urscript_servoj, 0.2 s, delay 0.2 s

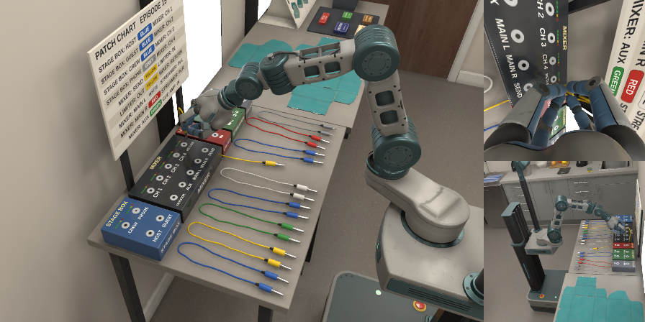R joints 30 -43 16 103 9 20 51, 743 -10 984, 67 0 -75, 53 -70 47, 7, tips 0 -8 158, 18 0 157, 0 17 157, -11 0 158. Torso joints 530. Base. Camera 286 845 1758, 24 -69 -68, -94 -35 2
servoj([0.5203, -0.7491, 0.2708, 1.8002, 0.1630, 0.3508, 0.8954])
rq_move(244)
set_thumb([0.000, -0.008, 0.158])
set_index([0.018, 0.000, 0.157])
set_middle([0.000, 0.017, 0.157])
set_ring([-0.011, 0.000, 0.158])
set_torso([0.530])
set_base([0.000, 0.000, 0.0000])

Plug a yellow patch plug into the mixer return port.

servoj([0.5140, -0.7336, 0.3312, 1.7913, 0.1635, 0.2948, 0.8982])
rq_move(255)
set_thumb([0.000, 0.000, 0.154])
set_index([0.009, 0.000, 0.153])
set_middle([0.000, 0.007, 0.152])
set_ring([0.002, 0.000, 0.151])
